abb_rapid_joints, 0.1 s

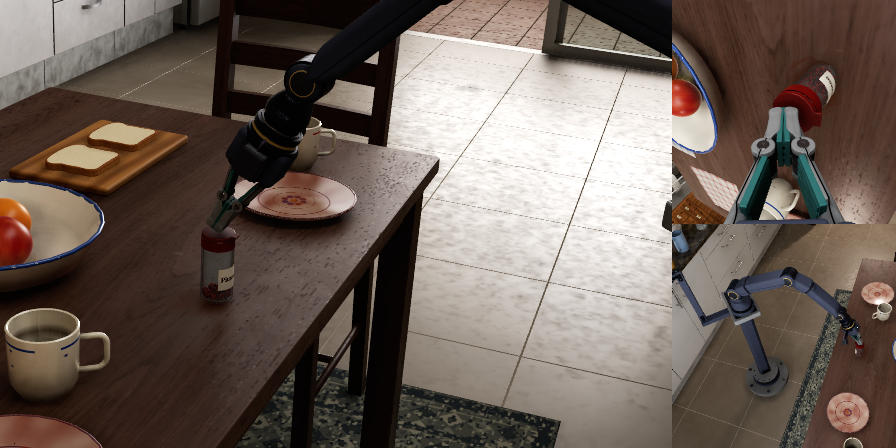R joints -49 62 -2 71 5 19 90, 543 472 115, 32 34 -88, -64 -61 -47, 0. Camera -691 971 687, 81 -44 -39, -45 -89 7
MoveAbsJ [-49.0,62.4,-2.5,71.1,4.9,18.7,90.1], vmax, fine, tool0;
g_MoveTo 0.0;

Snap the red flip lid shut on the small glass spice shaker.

MoveAbsJ [-49.2,58.8,-2.8,72.9,5.0,20.5,90.0], vmax, fine, tool0;
g_MoveTo 40.0;
